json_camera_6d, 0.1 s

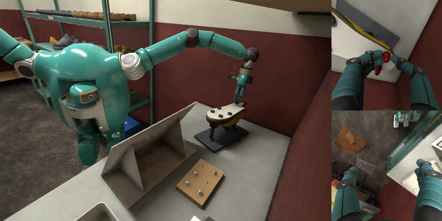R -677 -131 432, -4 86 51, 100 0 8, 126, tips 0 -75 146, 12 74 147, -12 74 147. L 399 -63 920, -4 86 51, 47 -44 77, 19, tips 0 19 145, 12 -17 146, -12 -17 146. Base. Camera 600, 4 -86 -51
{"right": {"position": [-0.677, -0.131, 0.432], "rotation": [-0.071, -0.510, 0.858, 0.997, -0.005, 0.080], "gripper": 0.126, "thumb": [0.000, -0.075, 0.146], "index": [0.012, 0.074, 0.147], "middle": [-0.012, 0.074, 0.147]}, "left": {"position": [0.399, -0.063, 0.920], "rotation": [-0.883, -0.272, 0.382, 0.467, -0.437, 0.768], "gripper": 0.019, "thumb": [0.000, 0.019, 0.145], "index": [0.012, -0.017, 0.146], "middle": [-0.012, -0.017, 0.146]}, "base": [0.000, 0.000, 0.000]}

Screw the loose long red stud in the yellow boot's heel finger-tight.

{"right": {"position": [-0.677, -0.131, 0.432], "rotation": [-0.071, -0.510, 0.857, 0.997, -0.005, 0.080], "gripper": 0.126, "thumb": [0.000, -0.075, 0.146], "index": [0.012, 0.074, 0.147], "middle": [-0.012, 0.074, 0.147]}, "left": {"position": [0.399, -0.063, 0.920], "rotation": [-0.862, -0.291, 0.415, 0.505, -0.425, 0.751], "gripper": 0.009, "thumb": [0.000, 0.014, 0.145], "index": [0.012, -0.013, 0.147], "middle": [-0.012, -0.013, 0.147]}, "base": [0.000, 0.000, 0.000]}
